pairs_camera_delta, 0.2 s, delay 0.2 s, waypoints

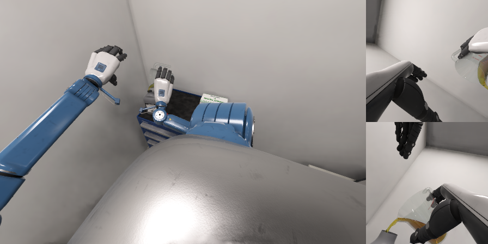R -147 -278 813, -6 -61 79, 16 -79 -60, 112, tips 30 1 179, 29 140 179, -4 129 184, -30 121 175, -49 105 159. L -353 -290 671, -17 -32 93, -41 88 23, 136, tips 21 15 175, 30 -149 177, 6 -149 178, -18 -150 173, -40 -147 146. Camera 713, 0 -65 -76

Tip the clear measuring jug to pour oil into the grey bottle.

R: position x=+0 y=-1 z=-2 rotation rx=+0.2 ry=+0.6 rz=-0.5 grip=-14 thumb thumb_x=-8 thumb_y=+38 thumb_z=+0 index index_x=+3 index_y=-7 index_z=+1 middle middle_x=+1 middle_y=-4 middle_z=+0 ring ring_x=+2 ring_y=-10 ring_z=+0 little little_x=+3 little_y=-11 little_z=+0 | L: position x=+0 y=+0 z=+0 thumb thumb_x=+0 thumb_y=+0 thumb_z=+0 index index_x=+0 index_y=+0 index_z=+0 middle middle_x=+0 middle_y=+0 middle_z=+0 little little_x=+0 little_y=+0 little_z=+0
